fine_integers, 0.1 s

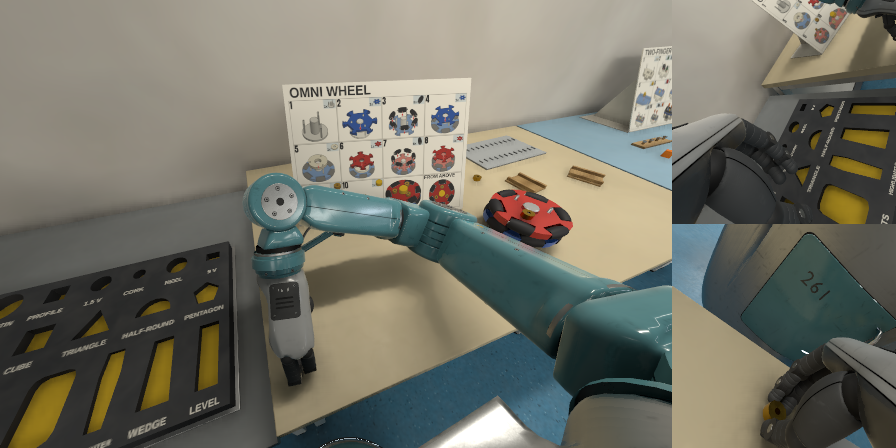R 322 -28 16, -4 1 -100, -96 26 4, 14, tips 15 32 124, 24 62 125, 6 61 125. L 363 361 172, 0 0 -100, -82 58 0, 31, tips 15 -24 125, 24 -70 126, 6 -70 125. Base. Head -23 44. Camera 203 -31 382, 66 -27 -70, -38 -92 0
32154,-2761,1571,18944,-24773,-509,1411,1498,3209,12412,2355,6167,12529,634,6073,12522,36271,36072,17237,14442,-27895,-15,3129,1504,-2372,12483,2431,-6993,12576,626,-7008,12500,0,0,0,-3935,7733

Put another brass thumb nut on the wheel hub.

32135,-3079,3671,18963,-24764,-468,16,1591,4112,12111,2277,5698,12433,621,5603,12345,36274,36073,17264,14444,-27899,-13,3122,1491,-2381,12483,2428,-6997,12574,620,-6924,12493,2,6,-1,-3907,7734
